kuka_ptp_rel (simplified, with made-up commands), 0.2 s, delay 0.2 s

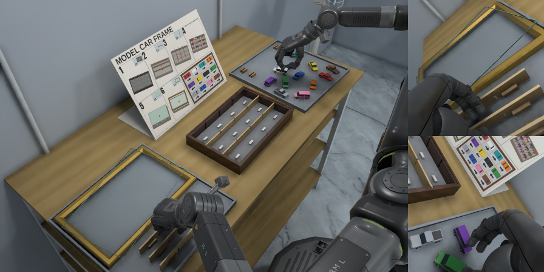R joints 69 85 -73 99 96 -47 -15, 460 -435 93, 0 0 -100, 90 43 0, 27, tips 15 26 125, 24 68 125, 6 68 125, -10 40 66, -22 39 59. L joints 76 76 -90 116 51 -49 49, 456 331 45, 0 0 -100, -99 10 0, 16, tips 15 -31 124, 23 -62 126, 6 -62 125, -10 -40 66, -22 -39 59. Torso joints 265. Base. Camera 129 701 868, 38 -60 -71, -85 -52 -1

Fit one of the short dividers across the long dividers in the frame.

R: PTP_REL {A1 0.01, A2 -0.05, A3 0.00, A4 -0.05, A5 -0.02, A6 -0.03, A7 0.01}
R: GRIP(27.0)
L: PTP_REL {A1 -0.39, A2 -0.22, A3 -0.09, A4 -0.32, A5 -0.44, A6 0.35, A7 0.23}
L: GRIP(16.3)
